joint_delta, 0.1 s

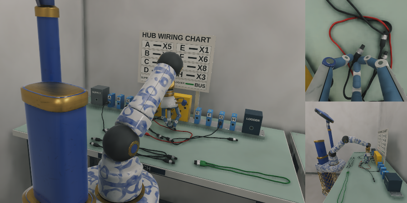R joints 4 47 36 76 -38 76 -107, 576 105 43, -5 -23 -97, -82 56 -9, 8, tips 0 -16 147, 7 9 144, -6 6 143. Torso joints 472. Base. Camera -480 -447 545, 80 51 -31, 55 -83 6

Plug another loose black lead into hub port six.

R500487505485509525489492t500512495i494492496m506494496 B500500500
